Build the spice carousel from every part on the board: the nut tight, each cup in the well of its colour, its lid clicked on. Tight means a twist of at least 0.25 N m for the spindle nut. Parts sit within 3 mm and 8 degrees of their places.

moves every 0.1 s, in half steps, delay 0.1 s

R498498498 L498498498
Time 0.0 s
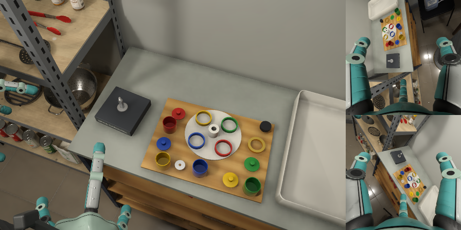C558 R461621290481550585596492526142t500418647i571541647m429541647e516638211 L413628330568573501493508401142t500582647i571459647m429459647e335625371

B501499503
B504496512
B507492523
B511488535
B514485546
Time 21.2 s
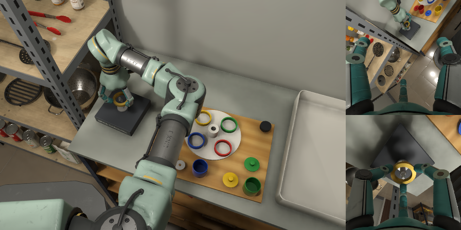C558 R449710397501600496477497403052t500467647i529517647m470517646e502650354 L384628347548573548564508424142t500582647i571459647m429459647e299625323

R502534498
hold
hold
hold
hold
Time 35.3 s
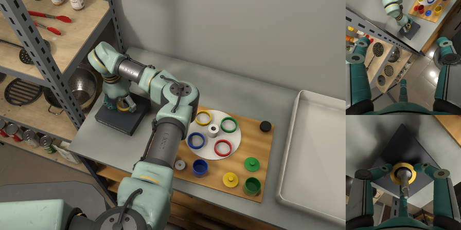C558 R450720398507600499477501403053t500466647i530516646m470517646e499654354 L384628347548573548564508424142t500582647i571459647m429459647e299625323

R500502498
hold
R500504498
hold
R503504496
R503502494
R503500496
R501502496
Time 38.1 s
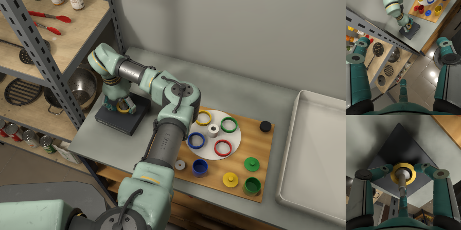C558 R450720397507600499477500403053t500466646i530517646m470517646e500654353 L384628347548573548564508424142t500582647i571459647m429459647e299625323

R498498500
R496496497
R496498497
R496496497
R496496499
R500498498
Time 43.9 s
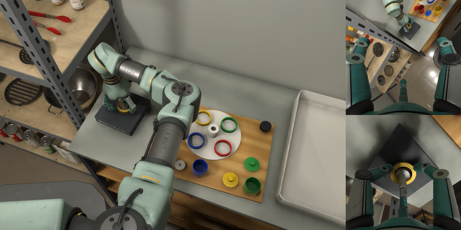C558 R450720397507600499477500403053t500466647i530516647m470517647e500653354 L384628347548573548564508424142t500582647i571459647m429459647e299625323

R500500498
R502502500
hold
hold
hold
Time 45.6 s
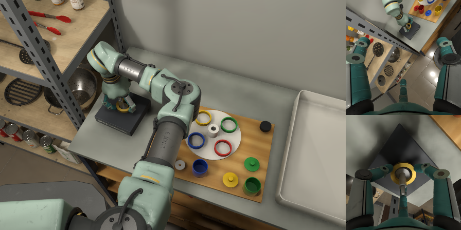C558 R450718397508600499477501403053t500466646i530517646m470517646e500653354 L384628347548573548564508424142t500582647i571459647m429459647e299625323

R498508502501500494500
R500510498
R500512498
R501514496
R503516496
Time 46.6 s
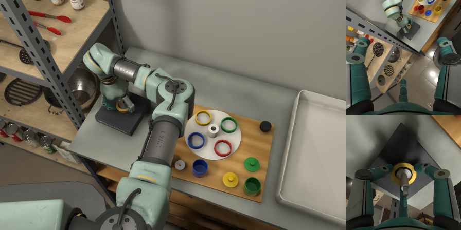C558 R449720398512599499477502403053t500467646i530517646m470518646e497652355 L383628347548573548564508424142t500582647i571459647m429459647e299625323

hold
R501500496
hold
R503502496
hold
R503504496
hold
R502500498
R503498496
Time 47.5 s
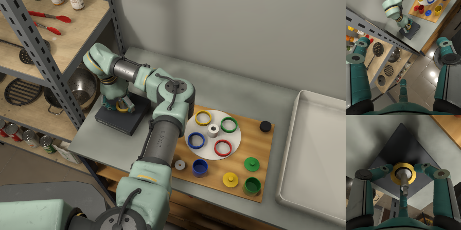C558 R449720398512599499477502403053t500466646i530517646m470517647e497652355 L383628347548573548564508424142t500582647i571459647m429459647e299625323

hold
R501496496
R501498494
R501498496
R500496498i490493497m510493497
R498498500
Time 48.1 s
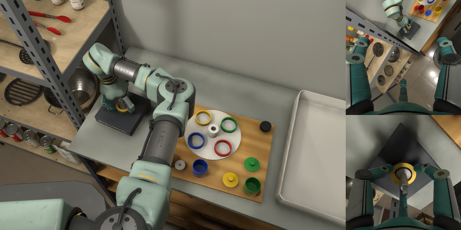C558 R449720398512599499477502403053t500466646i529517646m469517647e497652355 L384628347548573548564508424142t500582647i571459647m429459647e299625323

R498500498
R500502498
hold
R502502498
hold
R500500500
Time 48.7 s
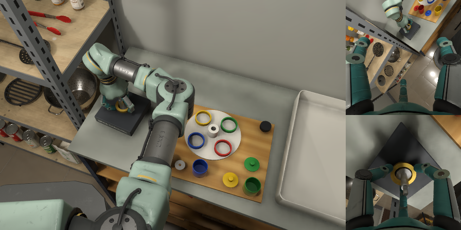C558 R449720398512599499477502403053t500467646i530517646m470517647e497652355 L383628347548573548564508424142t500582647i571459647m429459647e299625323

R502498500
R504498503
hold
R506496501
hold
R506494499
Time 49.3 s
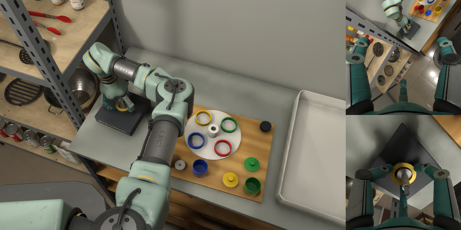C558 R449720398512599499477502403053t500467646i530517646m470517647e497652355 L383628347548573548564508424142t500582647i571459647m429459647e299625323

R505494495
R505498495
R503500494
R503504496
R503506496
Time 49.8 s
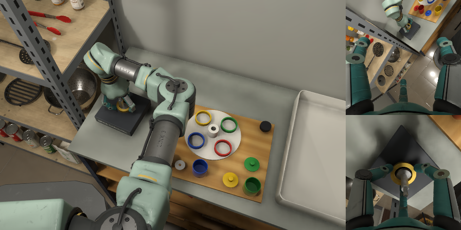C558 R450720398512599499477502403053t500467646i529517646m470517647e497652355 L384628347548573548564508424142t500582647i571459647m429459647e299625323

hold
R501504496
R501506496
hold
R501504496
hold
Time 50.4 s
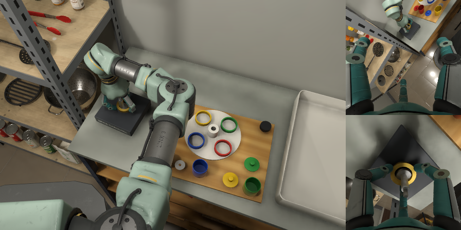C558 R450720398512599499477502403053t500466646i530517646m470517647e497652355 L384628347548573548564508424142t500582647i571459647m429459647e299625323

hold
R503502496
hold
R503504496
hold
R501502496
R499500492
hold
R499498492
R499496494
R497498493
R497498493
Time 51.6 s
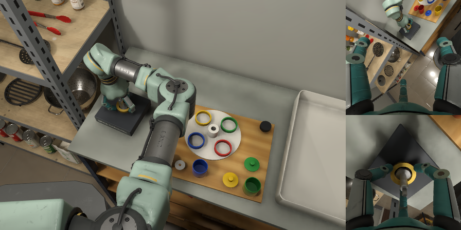C558 R449720398512599499477502403053t500466646i530517646m470517647e498652355 L384628347548573548564508424142t500582647i571459647m429459647e299625323

R497496495
R498498498
R500500500500500502500
R502502500
R502502500
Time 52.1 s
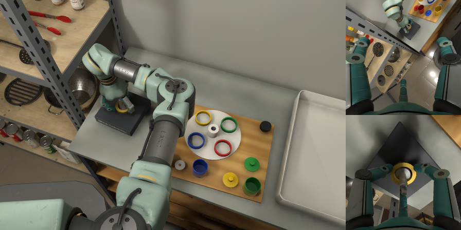C558 R449720397512599499477502403053t500466646i530517646m470517647e497652355 L384628347548573548564508424142t500582647i571459647m429459647e299625323

R502502500500500500500
R504502499
R502500500
R502500502
R500500502
R499498504
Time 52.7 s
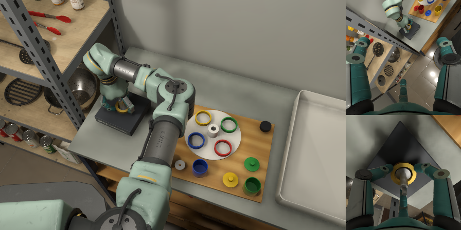C558 R449720397511599499477501403053t500467646i530517646m470518647e497652355 L383628347548573548564508424142t500582647i571459647m429459647e299625323

R502496502
R504498499
R507500497i488494497m509491497
R505502495
hold
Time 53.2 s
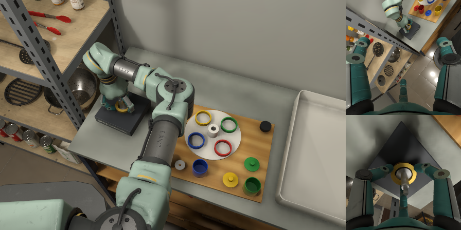C558 R449720398512599499477501403053t500467646i530517646m470518647e497652355 L383628347548573548564508424142t500582647i571459647m429459647e299625323

R503504496
R502502500
R500500502
hold
R502498502
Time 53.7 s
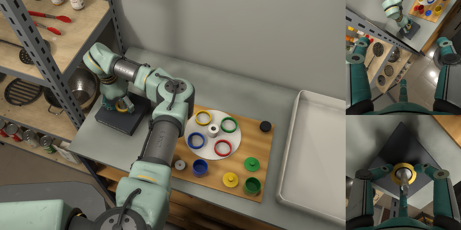C558 R449720398512599499477501403053t500467646i529518646m469517647e497652355 L383628347548573548564508424142t500582647i571459647m429459647e299625323

R503496505
R503498505i490492497m511493497
R503496505
R502496498
R503498494
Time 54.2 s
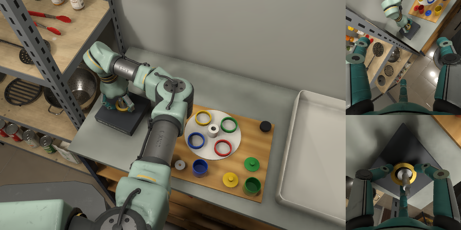C558 R449720399512599499477501403053t500467646i529518646m470518647e496652355 L383628347548573548564508424142t500582647i571459647m429459647e299625323

R503500494
R503502494
R503502496
R503504496
R505502497
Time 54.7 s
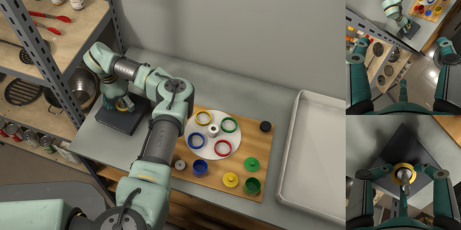C558 R449720398512599499477502403053t500467646i530517646m470518647e497652355 L383628347548573548564508424142t500582647i571459647m429459647e299625323

R504502499
R507500497
R507498497
hold
R507496495
R507496495
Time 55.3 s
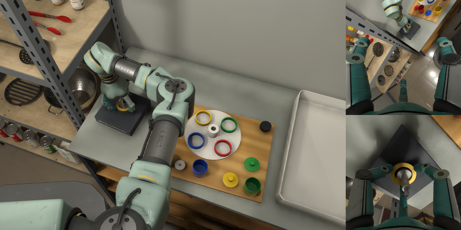C558 R450720398512599499477501403053t500467646i529517646m470517647e497652355 L383628347548573548564508424142t500582647i571459647m429459647e299625323

R505496495
R501494494
R499496494
R499500496
hold
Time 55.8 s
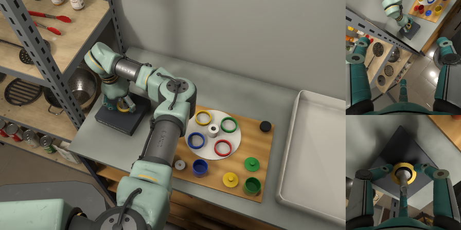C558 R450719398512599499477501403052t500467646i529517646m470518647e498652355 L384628347548573548564508424142t500582647i571459647m429459647e299625323

R500504498
Ri493498498m509491497
R501504496
R499500494
hold
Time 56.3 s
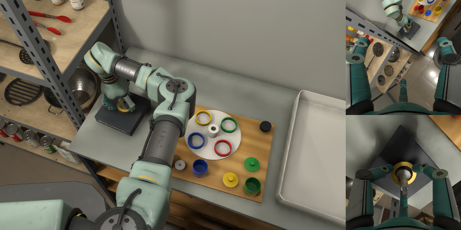C558 R450719398512599499477501403049t500467646i527514646m471518646e498652355 L383628347548573548564508424142t500582647i571459647m429459647e299625323

hold
R499498494i493498498m508490497
hold
R497496495
R496496497
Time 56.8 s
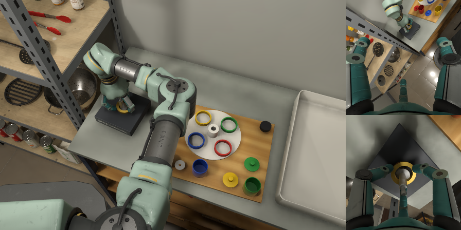C558 R449719397512599499477501403050t500467646i527515646m470517646e498652355 L384628347548573548564508424142t500582647i571459647m429459647e299625323

R498498500
R500502500
R502502498
Rm509489496
R504502499
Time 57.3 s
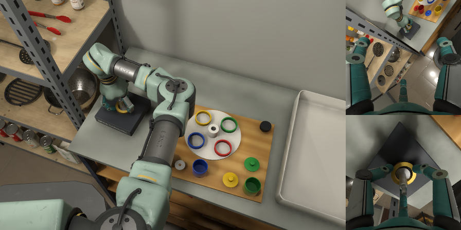C558 R449719397512599499477501403050t500467646i526515646m470517647e497652355 L383628347548573548564508424142t500582647i571459647m429459647e299625323

hold
R502500500
R500498500
R500498498
R498498500
R498498502
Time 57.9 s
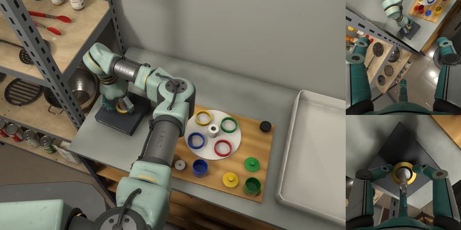C558 R449719397512599498477501403050t500467646i526515646m470517646e497652355 L384628347548573548564508424142t500582647i571459647m429459647e299625323

hold
R500502498
R502502498
hold
R502502500
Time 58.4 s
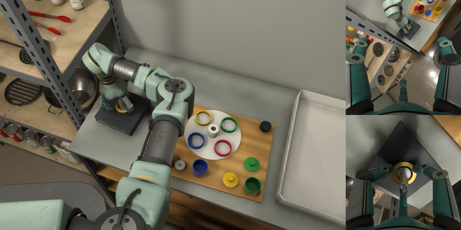C558 R448720397512599499477501403050t500467646i526515646m470517646e497652355 L384628347548573548564508424142t500582647i571459647m429459647e299625323

hold
R502498502
R500498500
R503500496
R503502496
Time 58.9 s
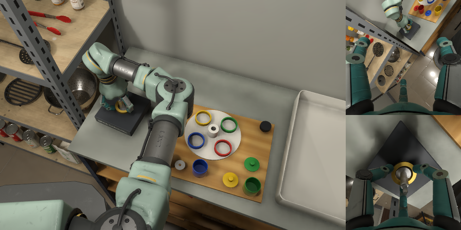C558 R448719397512599498477501403050t500468646i527516646m470517646e497652355 L384628347548573548564508424142t500582647i571459647m429459647e299625323

R503504496t500510497i494498499m508489497
hold
hold
R502502500
R501502504
R501500504
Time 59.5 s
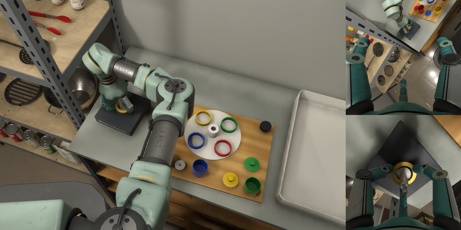C558 R448720397512599499477501403049t500468646i526516646m470517646e497652355 L384628347548573548564508424142t500582647i571459647m429459647e299625323

R503498505
R502498498i493496498m510491497
R503498494i493494497m512494496
R503500494
R503502494
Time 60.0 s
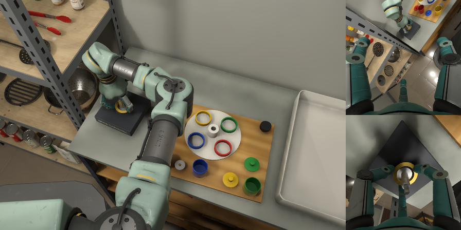C558 R448720398512599499477501403049t500470646i527517647m469514646e496652355 L383628347548573548564508424142t500582647i571459647m429459647e299625323

R503502496
Rt500506498i491494497m511495497
R504504499
hold
R504506499
R503506496498500500500m511496498
hold
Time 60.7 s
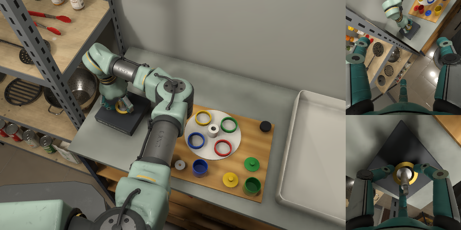C558 R448720398512599499477501403049t500470646i528517646m470515646e497652355 L383628347548573548564508424142t500582647i571459647m429459647e299625323

R502504498496502497500
R502504498496502497500
hold
R503502496m511496497
hold
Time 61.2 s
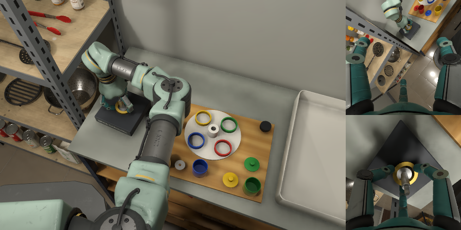C558 R448720398513599496476500403049t500470646i529516647m470516646e495652355 L383628347548573548564508424142t500582647i571459647m429459647e299625323

Ri489495496m512497497
R505498497
hold
R503498496
R501496494
R501498494
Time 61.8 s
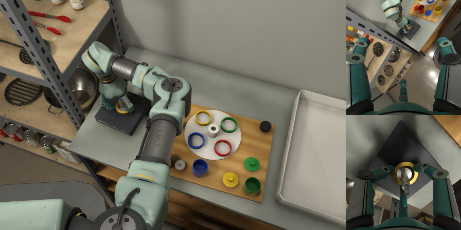C558 R448720398513599496476500403048t500471645i529516647m471517646e495652355 L383628347548573548564508424142t500582647i571459647m429459647e299625323

hold
R498496498t500504499i488496496m512496497
R496498499
R498500500
R498502498
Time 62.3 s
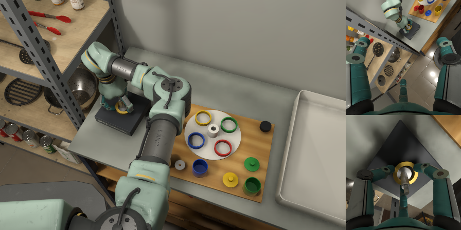C558 R448720398513599496476500403049t500471645i529516647m471517646e495652355 L384628347548573548564508424142t500582647i571459647m429459647e299625323

hold
R503502496i486496496
R502502498
hold
R504500499i487497496m511497497
hold
R504498501
R506496501
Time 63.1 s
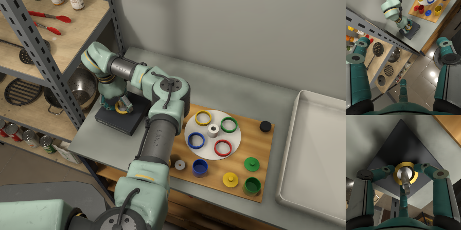C558 R448720398513599496476500403049t500471645i529517647m471517646e494652356 L383628347548573548564508424142t500582647i571459647m429459647e299625323

R508496501t500503499
R508496499
R509494498i486496495
Ri487497495
R505494497
